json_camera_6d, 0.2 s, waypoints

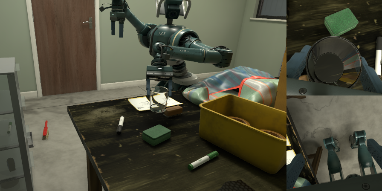R -151 -353 1287, -5 93 36, -47 -34 82, 110. L 67 -7 937, -2 93 -36, -100 -4 -5, 79. Camera 450, 5 -93 -36
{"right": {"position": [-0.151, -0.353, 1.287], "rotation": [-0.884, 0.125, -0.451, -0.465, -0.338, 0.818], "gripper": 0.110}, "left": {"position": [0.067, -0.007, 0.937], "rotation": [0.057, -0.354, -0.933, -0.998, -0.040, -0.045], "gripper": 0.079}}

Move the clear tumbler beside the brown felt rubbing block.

{"right": {"position": [-0.151, -0.353, 1.287], "rotation": [-0.884, 0.124, -0.451, -0.465, -0.338, 0.818], "gripper": 0.110}, "left": {"position": [0.063, 0.011, 0.962], "rotation": [0.068, -0.355, -0.932, -0.998, -0.029, -0.062], "gripper": 0.069}}
